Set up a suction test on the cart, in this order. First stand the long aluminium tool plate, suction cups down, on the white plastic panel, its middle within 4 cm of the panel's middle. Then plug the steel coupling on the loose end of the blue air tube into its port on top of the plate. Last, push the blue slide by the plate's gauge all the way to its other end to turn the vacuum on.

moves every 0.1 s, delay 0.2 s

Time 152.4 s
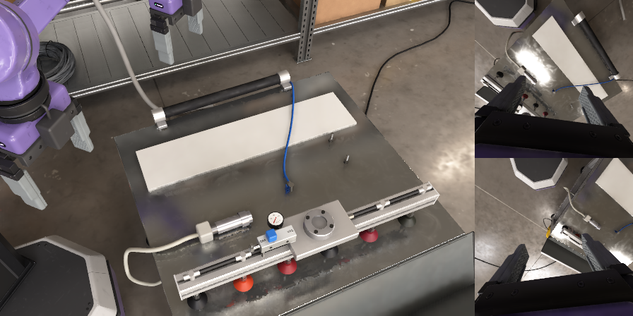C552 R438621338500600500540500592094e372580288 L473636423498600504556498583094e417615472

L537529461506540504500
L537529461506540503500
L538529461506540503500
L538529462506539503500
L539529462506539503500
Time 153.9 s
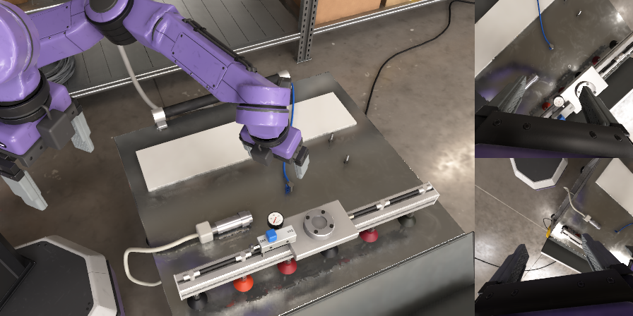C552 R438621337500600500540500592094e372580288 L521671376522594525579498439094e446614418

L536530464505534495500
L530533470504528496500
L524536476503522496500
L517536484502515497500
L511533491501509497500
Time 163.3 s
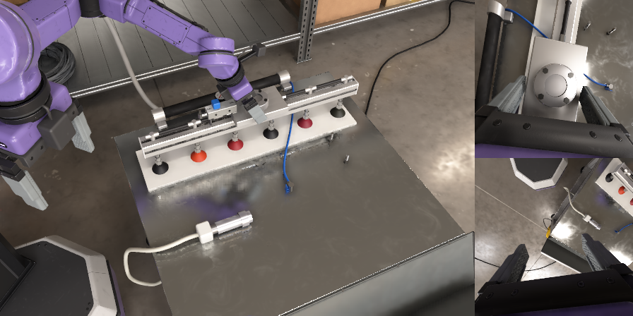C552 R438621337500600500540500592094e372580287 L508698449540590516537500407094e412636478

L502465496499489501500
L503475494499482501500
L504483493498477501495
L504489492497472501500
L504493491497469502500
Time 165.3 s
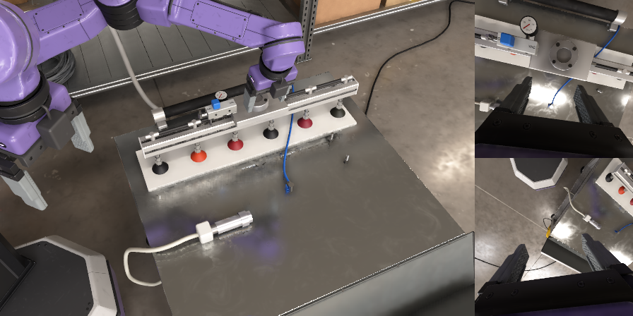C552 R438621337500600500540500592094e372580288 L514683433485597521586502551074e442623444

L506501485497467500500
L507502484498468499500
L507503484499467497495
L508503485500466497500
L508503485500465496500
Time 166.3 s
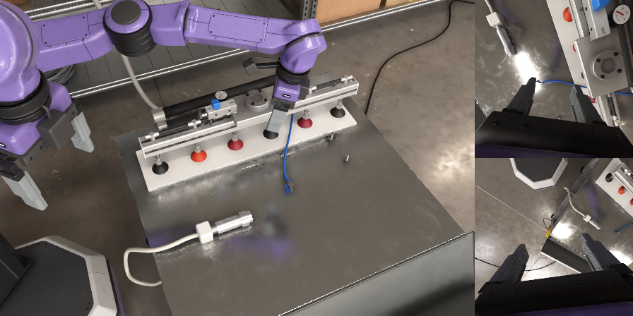C552 R438621337500600500540500592094e372580287 L519684421482598498505503600061e446629434

L505502491500479497500e499511507
Re500500500 L503502492500487498500e500520503
Re500500500 L502501495500489499500e500527501
L502501497500490499500e500530498
L503501499500489499500e500527495
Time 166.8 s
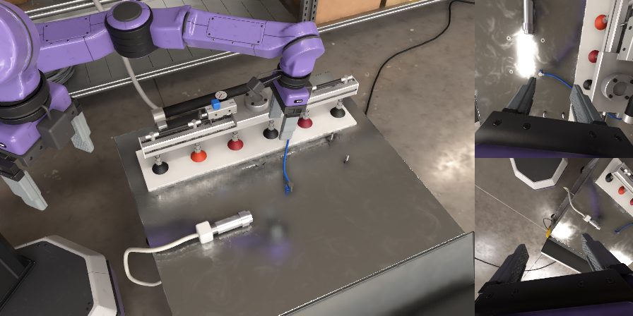C552 R438621338500600500540500592094e372580287 L522686417488599493472504596061e446632436

L503501499500489498500e500524496
L503501498500489498496
L503502497501487498500
L503502497501487499500
hold
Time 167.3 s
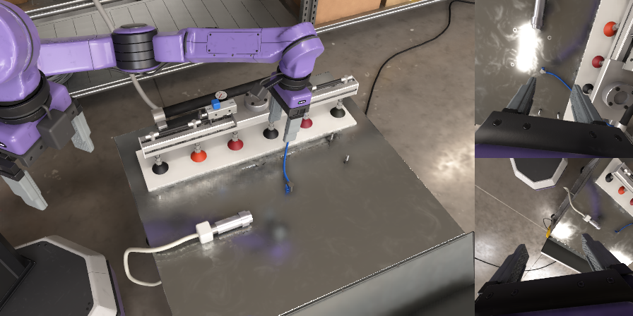C552 R438621337500600500540500592094e372580287 L523686416491599491456505590057e446644434

L502501499500495500500
L501500500
hold
hold
hold
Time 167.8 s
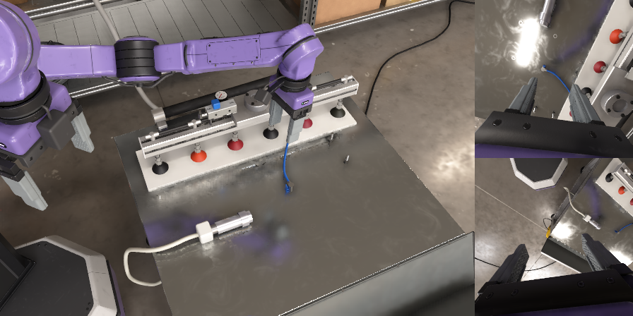C552 R438621338500600500540500592094e372580287 L524687415493599490447504585057e446648431

hold
hold
L500501501
L501501501
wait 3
L500504499501506500485
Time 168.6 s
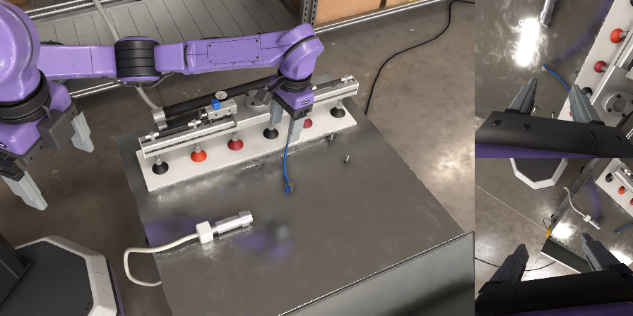C552 R438621338500600500540500592094e372580287 L524687415493599490447505585057e446647431

L501509498501513499500
L502514496502522498500
L503518496503529497500e500500499
L504520495503534496500e500499501
L504521495503536496500e500499502
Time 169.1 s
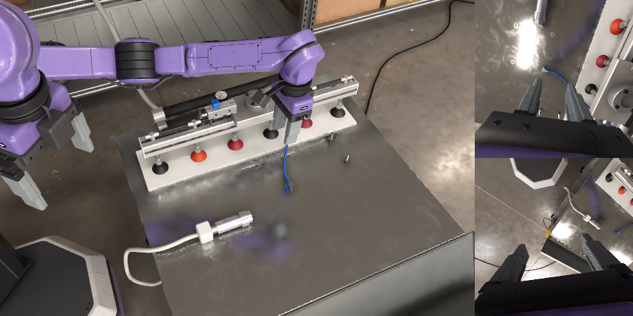C552 R438621337500600500540500592094e372580287 L525691414493600493465504594042e446648430

L504521495503537496500
L505521495503538496500
L505521495503539495500
L505520494503539495500
L505520494504539495500
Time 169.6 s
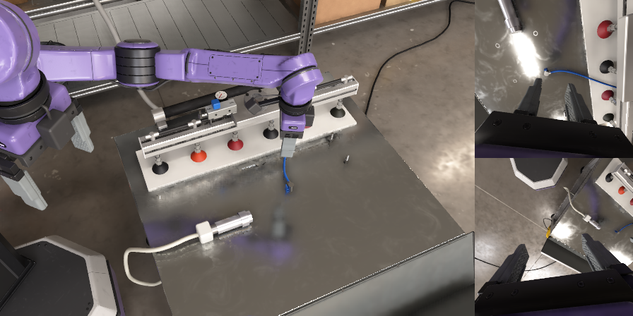C552 R438621338500600500540500592094e372580288 L526699412496600500512500599042e446648430

L505521494504538496500
L505521494504538496500
L505521494503538496500
L505521494503537496500
L505521494503535496500
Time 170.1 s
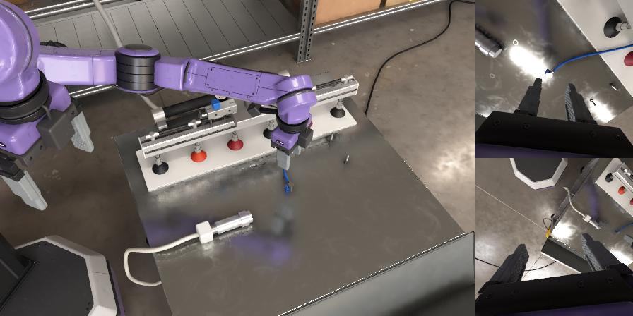C552 R438621337500600500540500592094e372580288 L529708410505600506566492575042e445653430

L504523494503530497500
L504525495502526497500
L502525496501518498500
L502523498501512498500
L501515499
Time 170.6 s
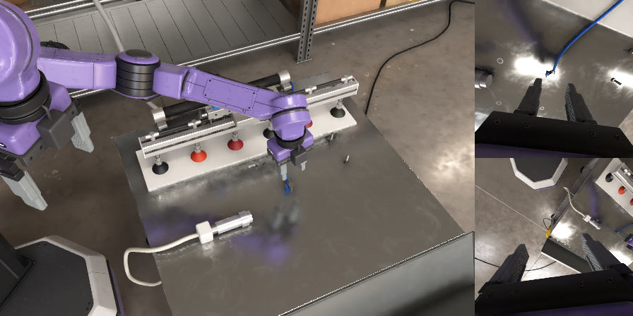C552 R438621337500600500540500592094e372580288 L530718408511599506590487541042e444657430

hold
hold
hold
hold
L500508500500500500497
L500516500
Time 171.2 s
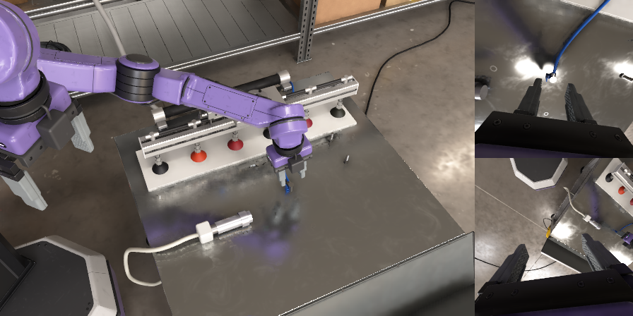C552 R438621337500600500540500592094e372580288 L531722407513599506592486536042e444658429

L499524500500500500497
L499526500
L500523500
L500519500
L500511500
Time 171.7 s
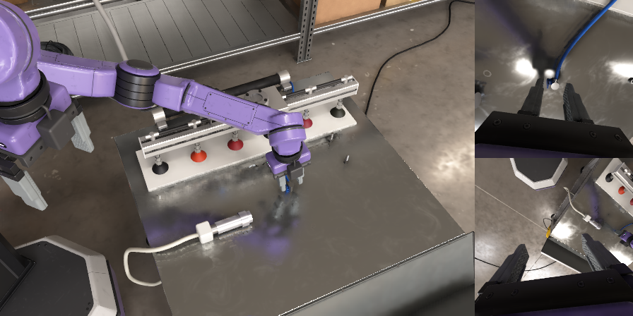C552 R438621337500600500540500592094e372580288 L530729408513599506592486537036e443660427

hold
L500501500500500500503
L500500500500500500497
L500500500500500500497
L500500500500500500497
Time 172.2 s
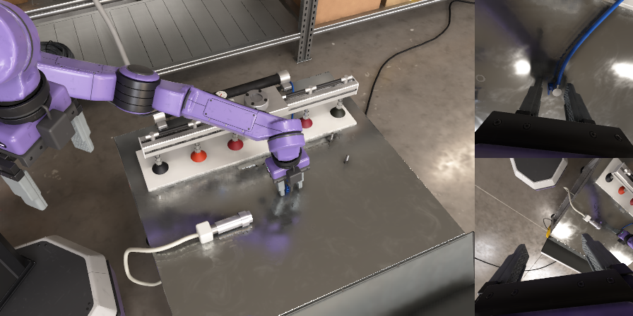C552 R438621338500600500540500592094e372580288 L530733407513599506592486537033e443662424

hold
L500500500500500500497
hold
L500500500500500500497
hold
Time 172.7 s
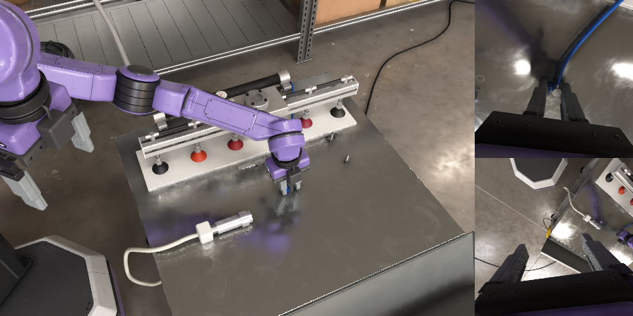C552 R438621338500600500540500592094e372580288 L530733407513599506592486537027e443662424

L500500500500500500497
hold
L500499500500500500497
hold
L500499500500500500497
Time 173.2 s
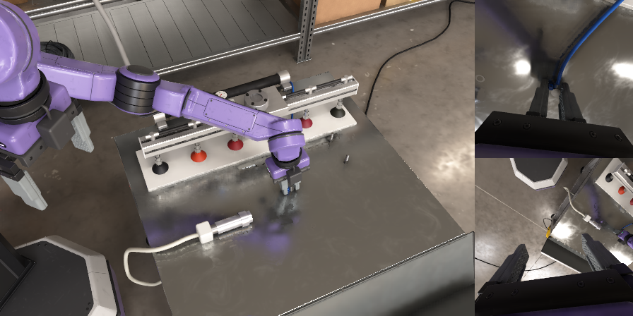C552 R438621338500600500540500592094e372580288 L530733407513599506592486537021e444661424

hold
L500500500500500500497
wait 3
L499489500500501500500
L498478500500503500500
L494465501500508500500
L489460501500515501500
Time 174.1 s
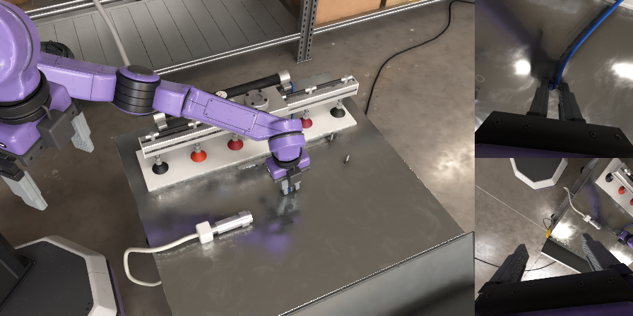C552 R438621337500600500540500592094e372580288 L530733407513599505592486536021e444661424

L483459502500523501500
L478461502500531502500
L474463503501537502500
L472464503501541503500
L472465503501543503500
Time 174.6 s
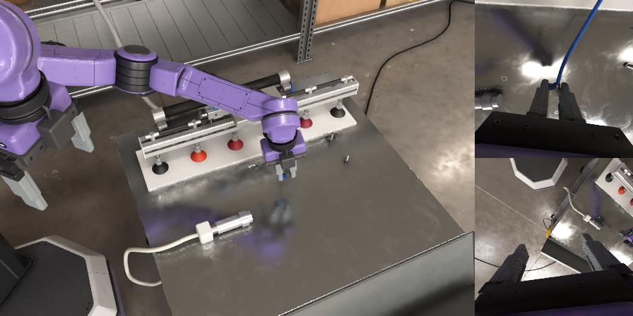C552 R438621337500600500540500592094e372580288 L525716408513599502599487510021e440656442

L471465503501544503500
L471466503501544503500
L471466504501544503500
L472467505501544503500
L472469506501543503500
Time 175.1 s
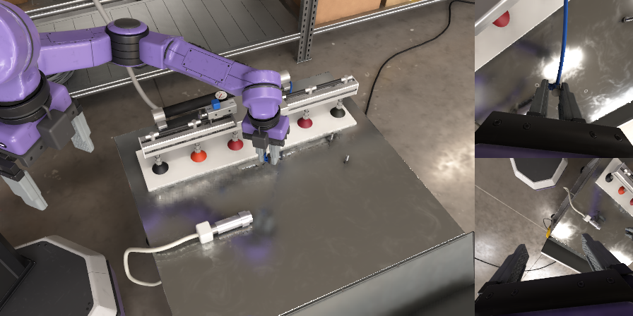C552 R438621338500600500540500592094e372580288 L514702409510599497587490452021e435649455

L472472507501542502500
L473474509501542502500
L473477512501542502500
L474480514501542502500
L474483516501541501500
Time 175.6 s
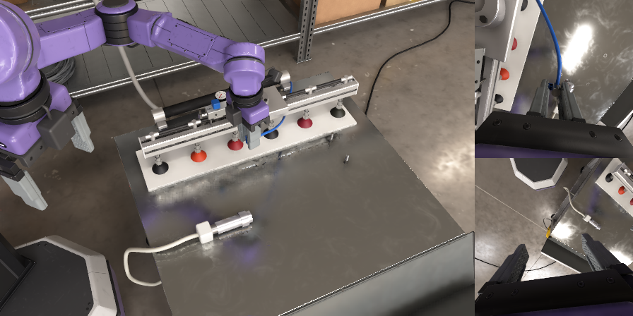C552 R438621337500600500540500592094e372580288 L504691412506600495551493414021e431643462

L475486517501541501500
L476489519502541500500
L476491520502542500500
L476493521502543500500
L476494523502543500500
